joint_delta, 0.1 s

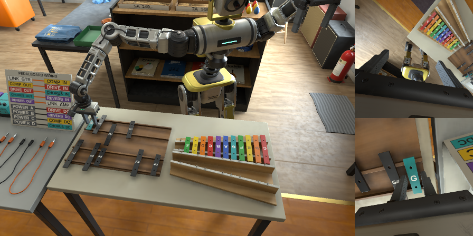R joints 78 123 -118 78 -73 55 -23, 36 -681 27, 0 0 -100, -49 -87 0, 32. L joints 147 21 -106 68 -42 115 -130, 385 122 537, 0 0 -100, 0 -100 0, 110. Torso joints 442. Base. Camera 944 -542 852, -67 24 -70, 34 94 0

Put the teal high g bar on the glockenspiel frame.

R501499498499500498500500 B500500500
